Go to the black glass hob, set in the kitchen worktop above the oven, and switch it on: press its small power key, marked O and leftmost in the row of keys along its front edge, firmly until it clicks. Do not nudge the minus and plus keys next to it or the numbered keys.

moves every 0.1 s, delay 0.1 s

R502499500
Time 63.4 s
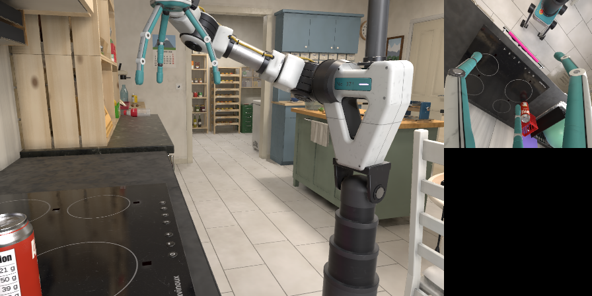C512 R475500428500600500545500411175t500404700i583548700m417548700e486464508

Rt500512505i495498503m505497503
Rt500556515i474488510m524486510
Rt500601509i444473514m554468514
Rt500628484i433468511m563462511
Rt500610462i442471502m555467503
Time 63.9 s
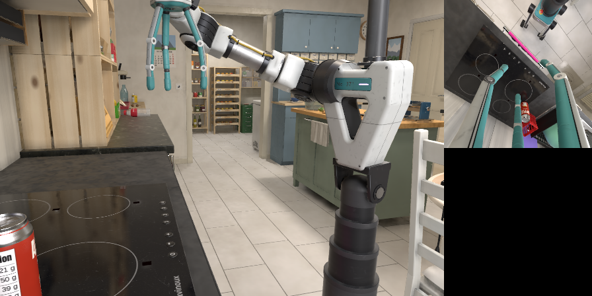C512 R475500428501600500545500411047t500512709i532524715m466519715e486464508

Rt500562468i467483498
Rt500521486i489494499m511494498
Ri499499499m503499499
Rt500481512i496495489m501501489
Rt500454519i504497464m500502466
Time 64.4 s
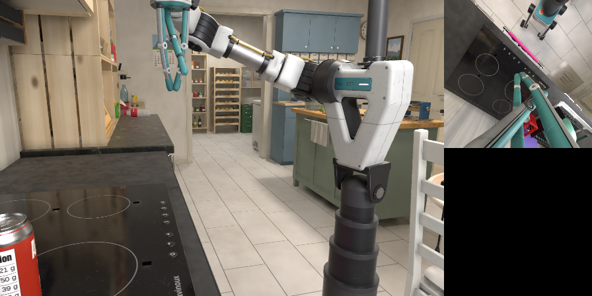C512 R475500428501600500545500411044t500571680i502508713m495500713e486464508

Rt500442518i512500441m493507442
Rt500448511i513501451m487512448
Rt500472504
Rt500487501i505503493m499505488
Rt500497499i502501494m498502498
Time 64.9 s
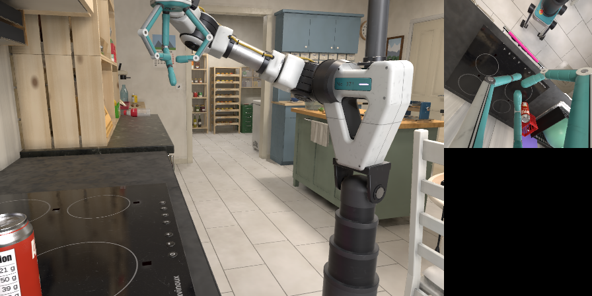C512 R475500428501600500545500411009t500503700i513507651m487507646e486464508

Rt500497500
R504503494501498501500
R507510487502495503500e503495493
R510521477503491505500e507488487
R512529470505487507500e511481482
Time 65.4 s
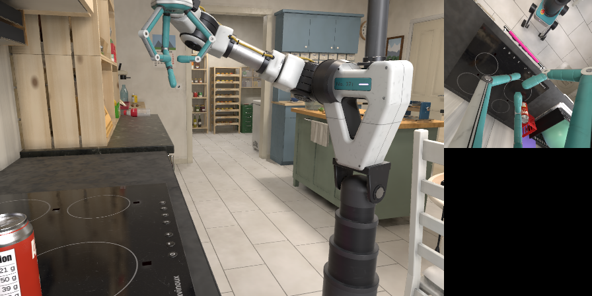C512 R476503425498600502550503413008t500500700i513508646m486508646e487462506

R513537463506484508500e512485472
R513543458507481510500e510494463
R514549455507480510500e508505457
R515553454507479511500
R515557454507479511500
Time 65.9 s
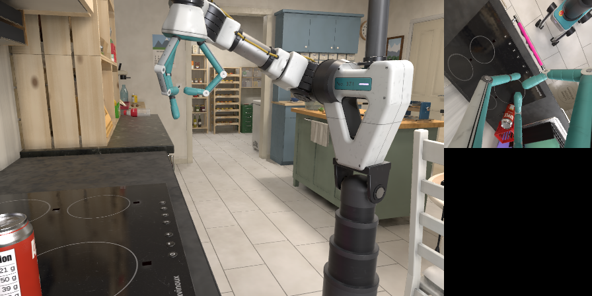C512 R479519410486599509567516427008t500500700i513508646m486508646e491459494

R513558455507479511500
R511559457507478511500
R508559461507478511500
R506560465507478511500
R504560468507479511500
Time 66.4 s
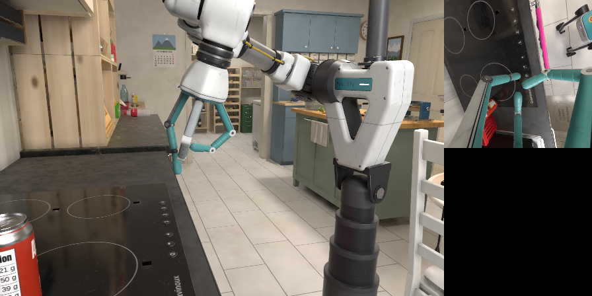C512 R481543393468594513582535454008t500500700i513508646m486508646e495467474

R502557474506480510500
R500552481506482509500
R499544489504486507500
R498536495503490505500
R499525499
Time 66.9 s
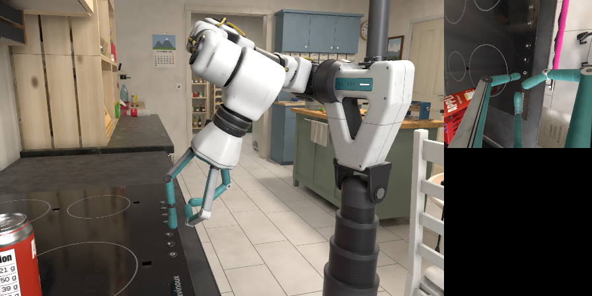C512 R480566384453587511585549480008t500500700i513508646m486508646e498478460

R500513500
R501504500500499501500
hold
hold
hold
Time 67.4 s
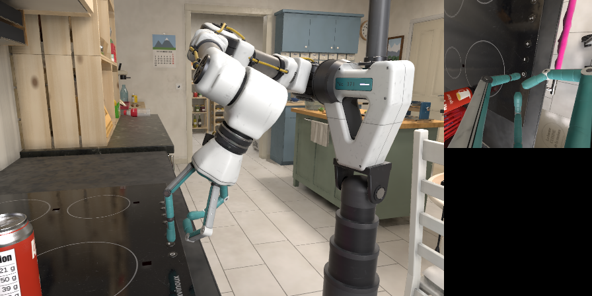C512 R479570384451587510585550482008t500500700i513508646m486508646e498479460

hold
hold
R503498499
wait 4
R501500501
R502502502
R502504503
R502505503
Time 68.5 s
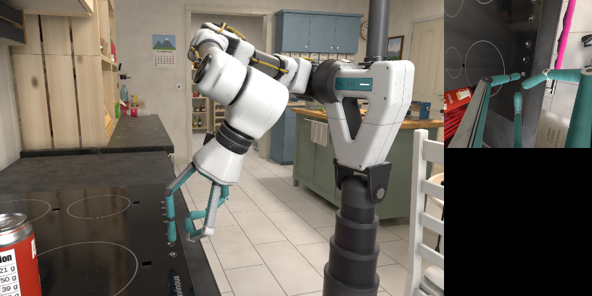C512 R480570384451587510585550482008t500500700i513508646m486508646e498480460

R502506503
R502506502
R503506501
R502506500
R502506500
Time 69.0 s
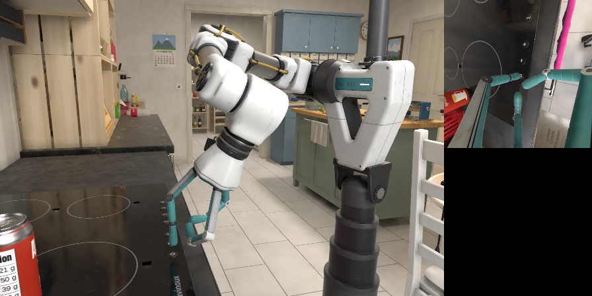C512 R480573385451587510585550482008t500500700i513508646m486508646e498481460

R501507500
R502507501
R502507501
R502507501
R501508500
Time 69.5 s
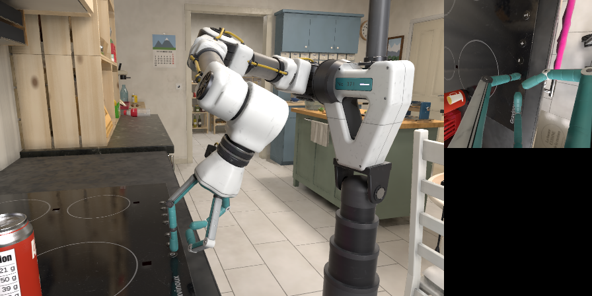C512 R480576385451587511585550482008t500500700i513508646m486508646e497483460

R501508500
R500507500
R501499500
hold
hold
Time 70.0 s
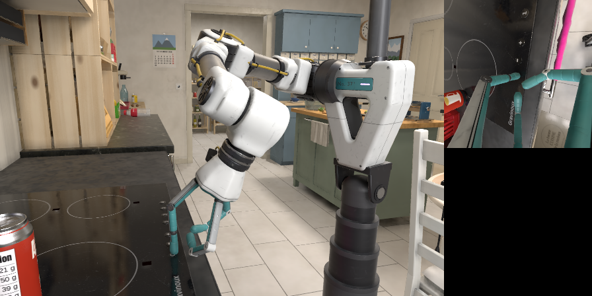C512 R480577385451586510585550482009t500499700i513508646m486508646e497483460

hold
R501499500
Rt500501499
R501496500
R501491500
R503481500
R506471500
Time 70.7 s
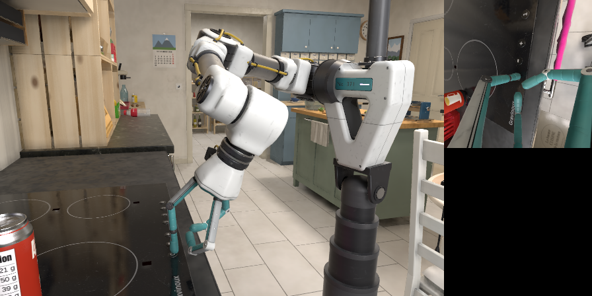C512 R480576386451587510585550482009t500501699i513508646m486508646e497482460

R512461500t500499501
R520453501
R529450500
R537450499
R542456499
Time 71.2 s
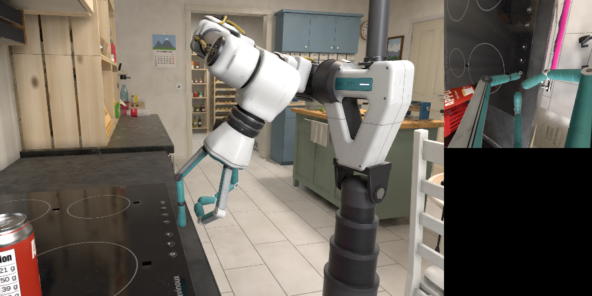C512 R485561386451587510585550482008t500500700i513508646m486508646e499474461

R540465499
R533475500
R520486500
hold
hold
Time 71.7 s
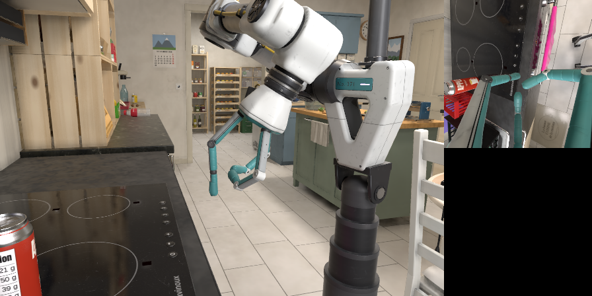C512 R500547385451587510585550482008t500500700i513508646m486508646e504466459

hold
hold
Rt500489503i505503512m496502512
Rt500459508i522513538m478513538
Rt500433505i549529550m451528550
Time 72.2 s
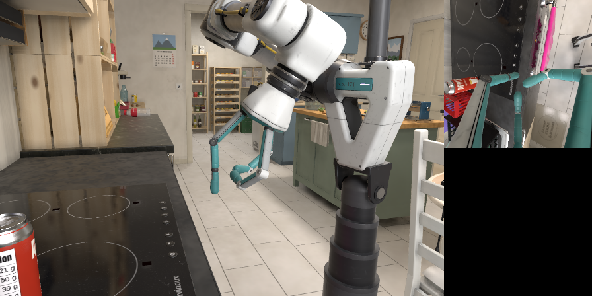C512 R500547385451587510585550482032t500482705i522512665m478512665e504466459

Rt500431498i558533536m442533536
Rt500448491i537521513m463521513
Rt500473493i519511500m481511500
Ri507504499
hold
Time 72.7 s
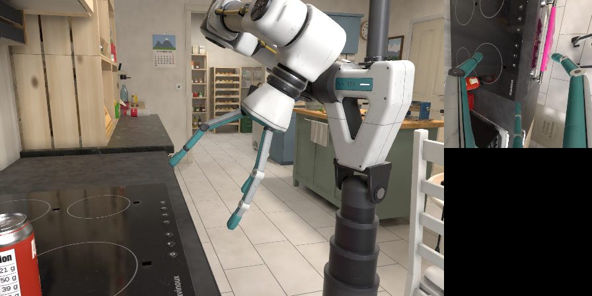C512 R500547385451587510585550482175t500405700i581547700m419546700e504466459

hold
hold
hold
hold
hold
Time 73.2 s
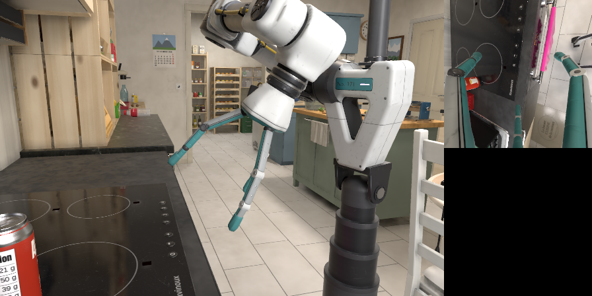C512 R500547385451587510585550482175t500404699i583548699m417548699e504466459

hold
hold
hold
hold
hold
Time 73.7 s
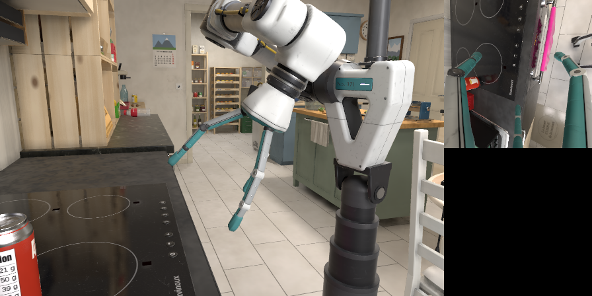C512 R500547385451587510585550482175t500404699i583548699m417548699e504466459

done
